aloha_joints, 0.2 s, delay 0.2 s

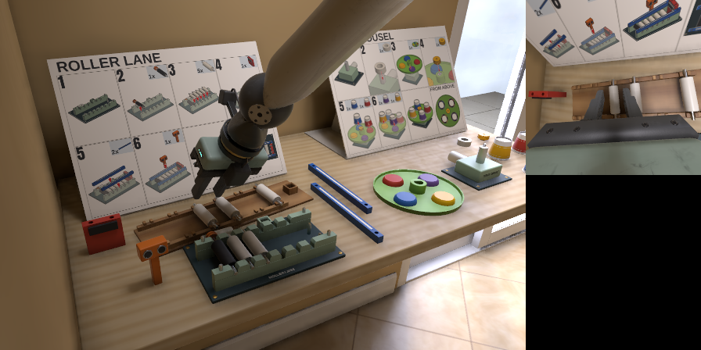R joints 5 52 24 92 -49 10 -131, 703 177 64, 49 25 -83, 11 -97 -22, 32. Torso joints 536. Base. Camera 106 378 425, 78 -41 -47, -46 -89 1
[0.080, 0.903, 0.427, 1.609, -0.858, 0.171, -2.282, 0.29, 0.536, 0.000, 0.000, 0.000]

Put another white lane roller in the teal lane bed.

[0.020, 0.937, 0.352, 1.603, -0.872, 0.110, -2.240, 0.29, 0.536, 0.000, 0.000, 0.000]
